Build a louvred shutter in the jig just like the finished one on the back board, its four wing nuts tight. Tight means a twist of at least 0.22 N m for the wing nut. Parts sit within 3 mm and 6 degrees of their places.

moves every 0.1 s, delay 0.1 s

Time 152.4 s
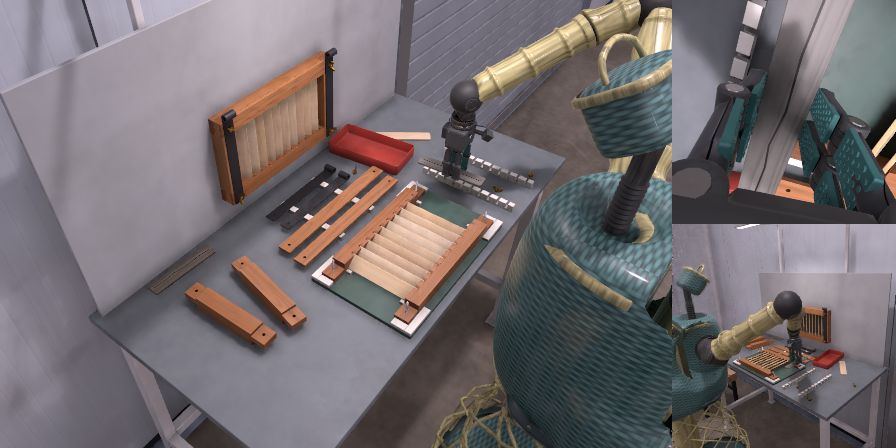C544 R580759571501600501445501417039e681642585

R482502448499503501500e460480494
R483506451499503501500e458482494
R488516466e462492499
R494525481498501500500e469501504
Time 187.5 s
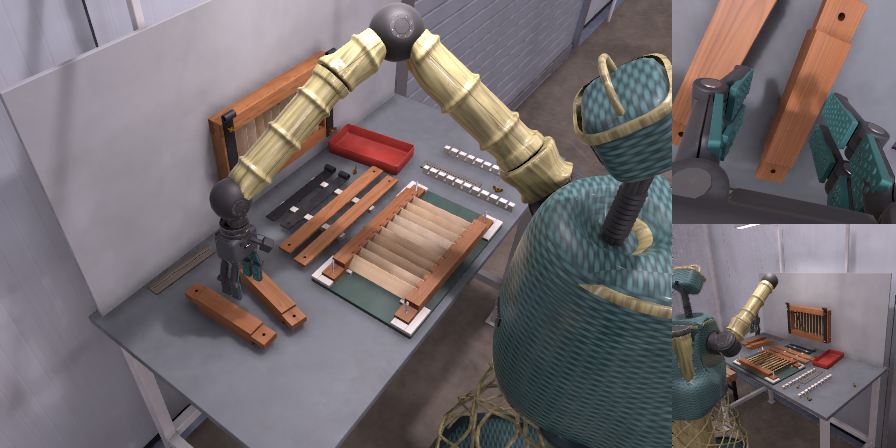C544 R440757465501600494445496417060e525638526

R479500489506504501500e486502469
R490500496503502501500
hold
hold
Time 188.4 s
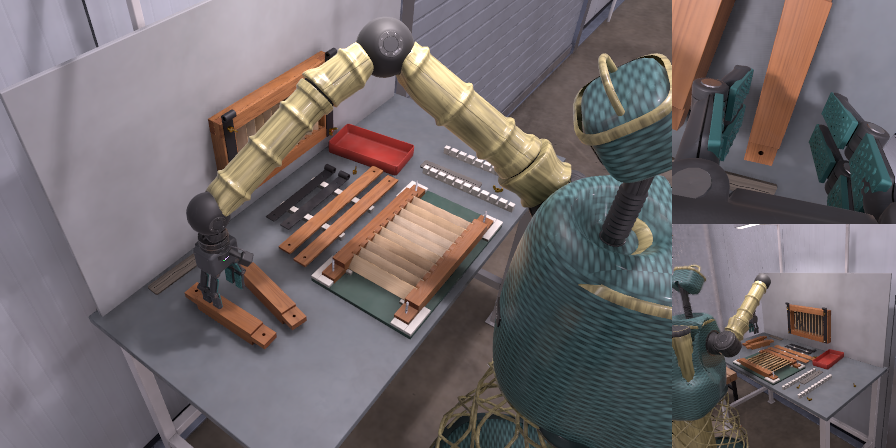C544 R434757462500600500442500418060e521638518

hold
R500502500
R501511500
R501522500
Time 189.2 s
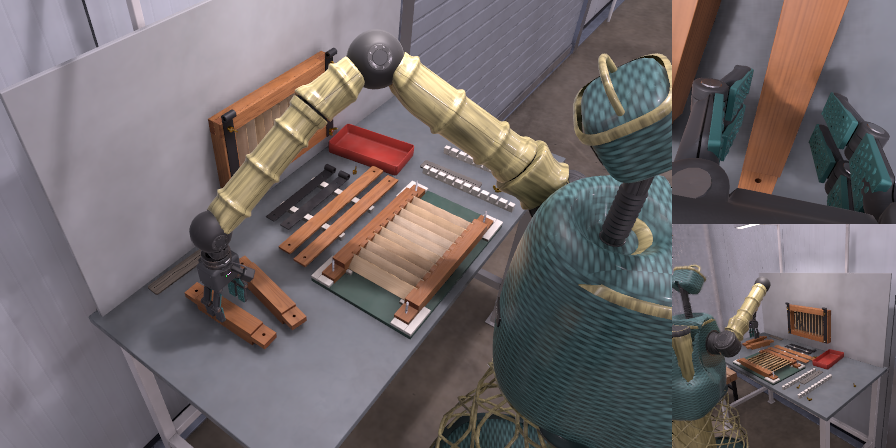C544 R434773462501600500441501419060e516645516

R501510500
hold
R500500500
R500500500500500500460
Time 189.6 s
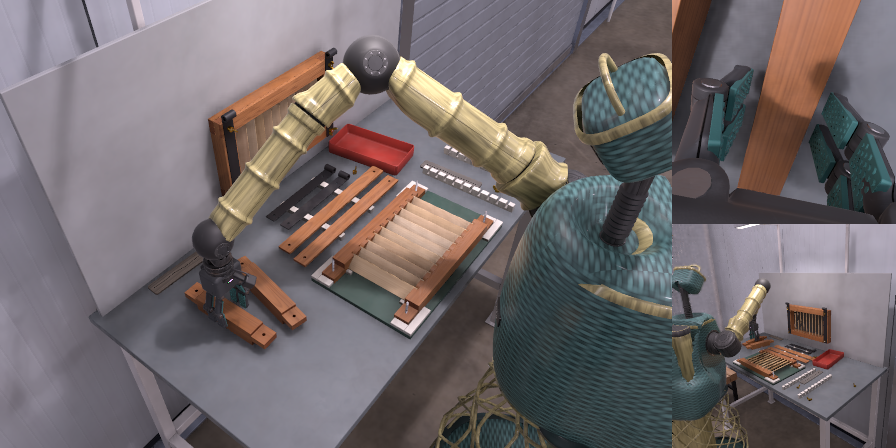C544 R434775462501600500441501419060e515647516

R500500500500500500460
R500500500500500500460
R500500500500500500460
R500500500500500500490
R500500500500500500490
R500500500500500500490
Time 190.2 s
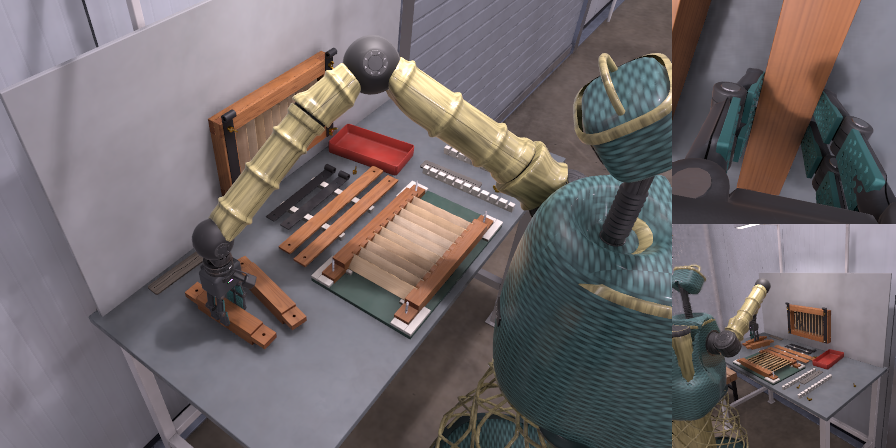C544 R434775462501600500441501419043e515647516

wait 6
R500500499
hold
hold
R501489500
R501476500
R501462500e514483506
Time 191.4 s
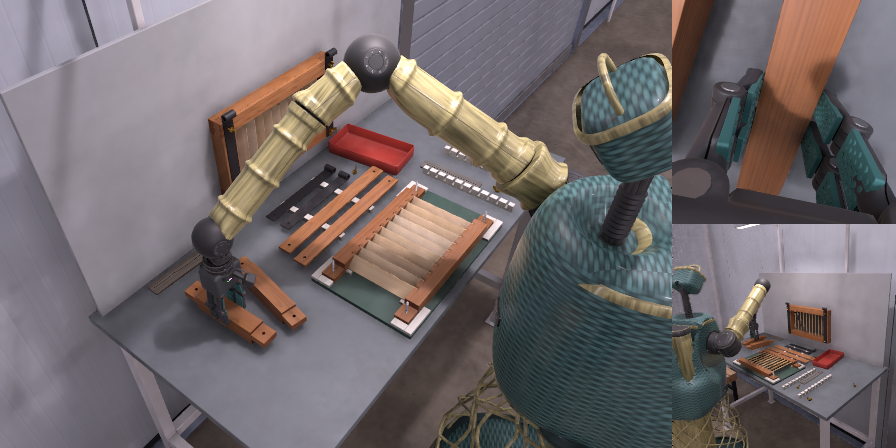C544 R434771462501600500441501419043e517644516

R505455500e517480508
R517458503e523474510
R531467506500500500500e528471513
R542481508e529473515
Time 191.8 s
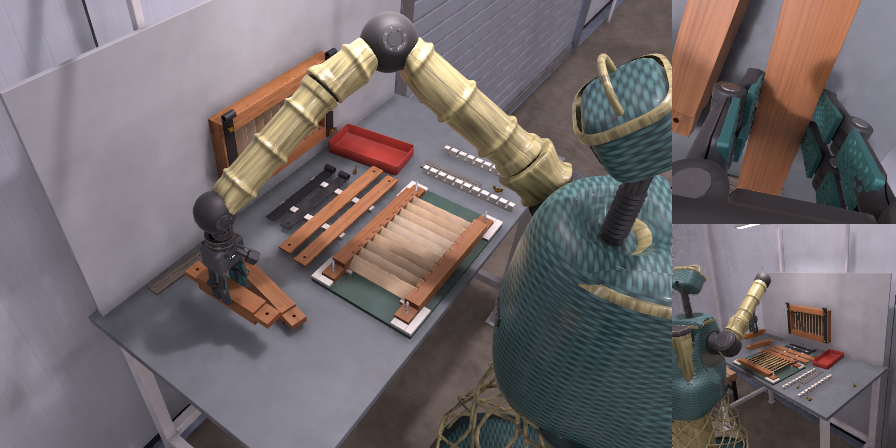C544 R441754464500600500441500419043e527633521

R548493509e528476516
R550499510e528479515
R550500510e528480514
R551499510500501499500e528481513
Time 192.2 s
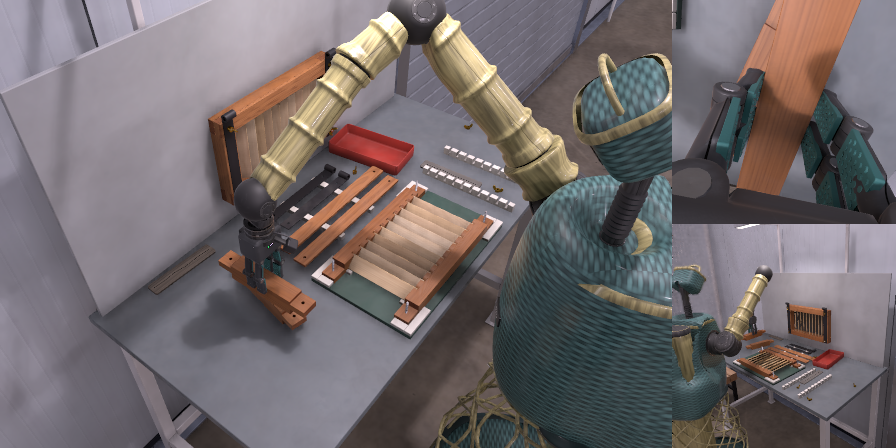C544 R463752468500600500441500419043e540622527

R551499510e528482512
R550500510e529483511
R550500510e529484510
R551499511e530485510
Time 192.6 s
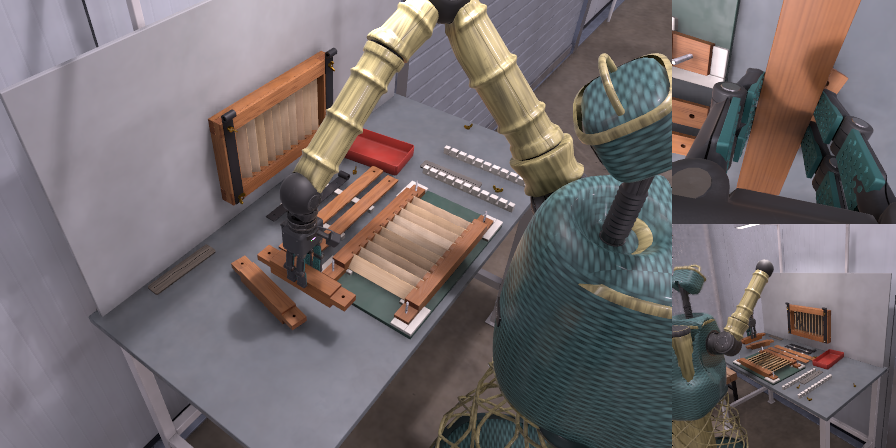C544 R485752473500600500441500420043e553614532

R550499510e530485509
R550500510500501499500e530487508
R548501509e529488507
R543508509e520491503
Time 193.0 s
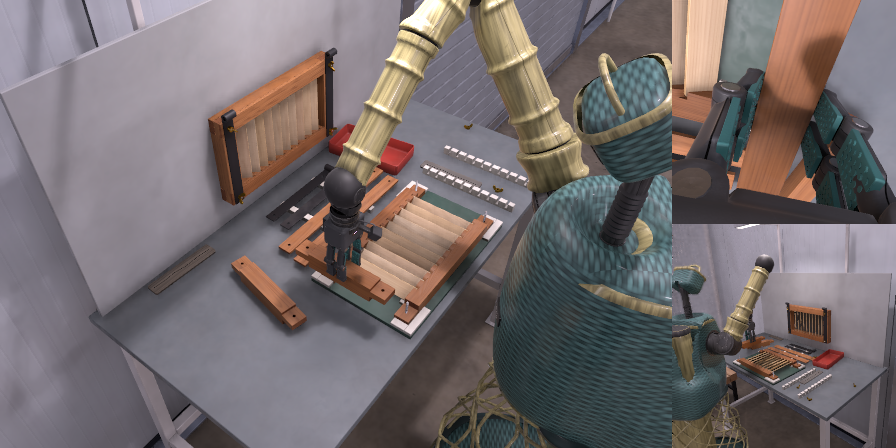C544 R507753478500600500440500420043e567608536

R534515507501500499500e508495497
R520519504e496499492
R509518501e489502491
R503510500
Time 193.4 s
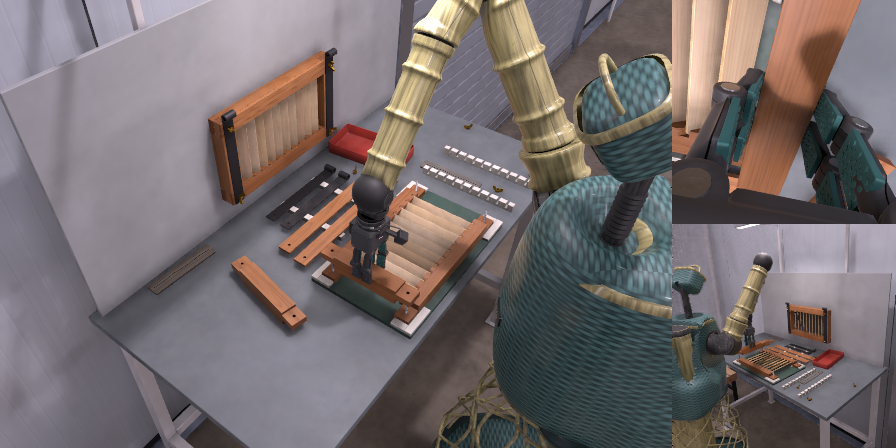C544 R517760480501600501440501420043e567607533

hold
hold
hold
R499502499
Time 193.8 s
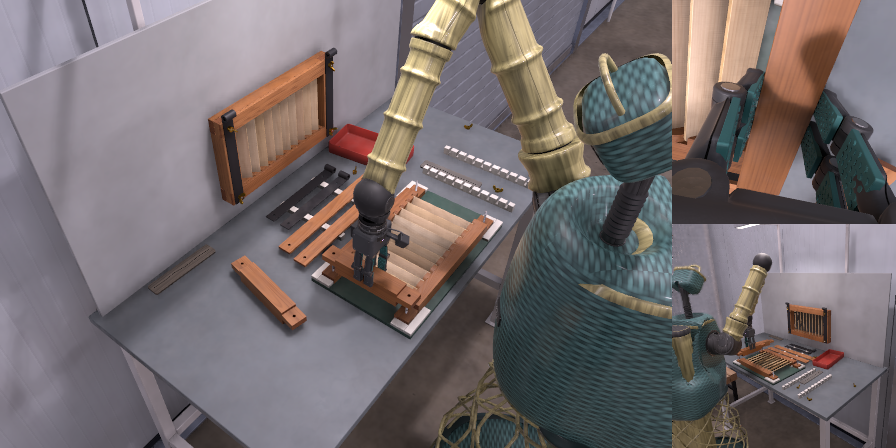C544 R518761480501600501440501420043e566607533

R499504500
R499504500
R500503500
R500503500
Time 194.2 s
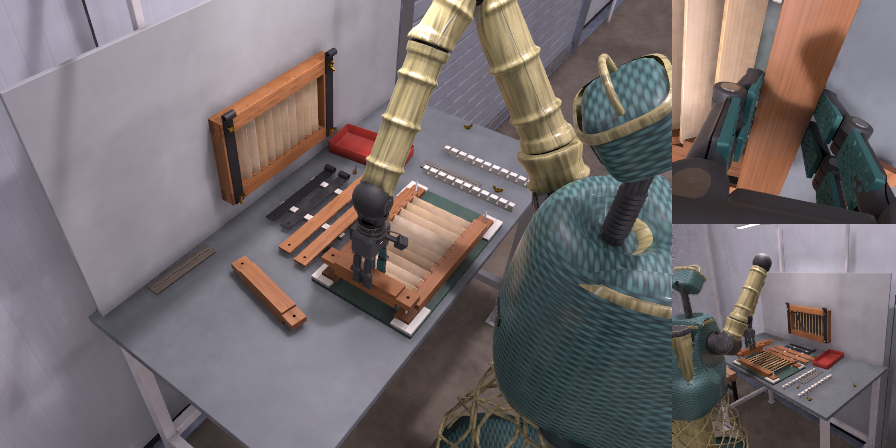C544 R517763480501600501440501420043e564607531

R500503499
R500502499
hold
hold
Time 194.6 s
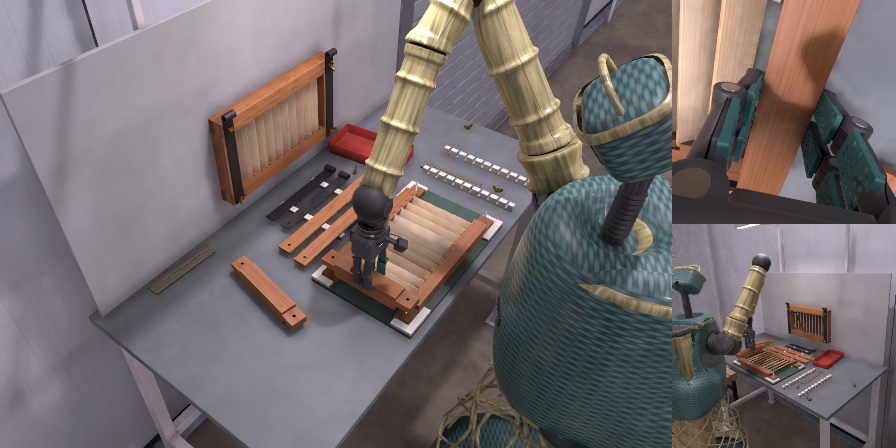C544 R517764480501600501440501420043e563607530

R500502500500500502500
R499506500501500503500
R499506499502500502500
R499505499
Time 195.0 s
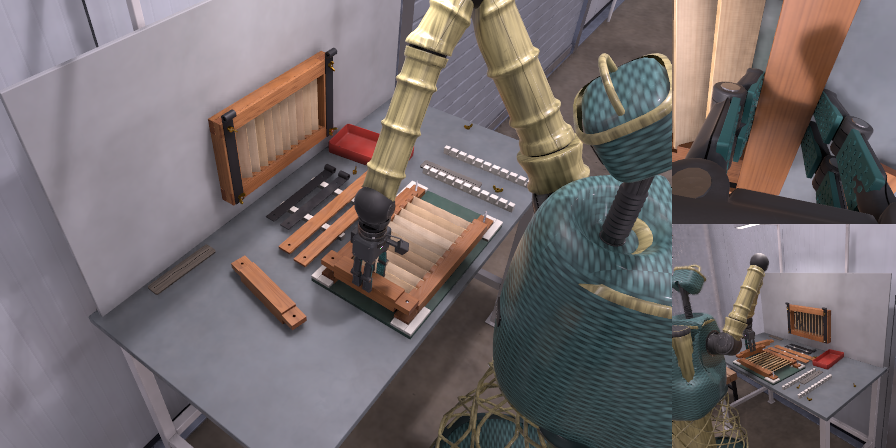C544 R517766480498600502440501420043e561606525

R499504499
R500503499
R501501498
hold
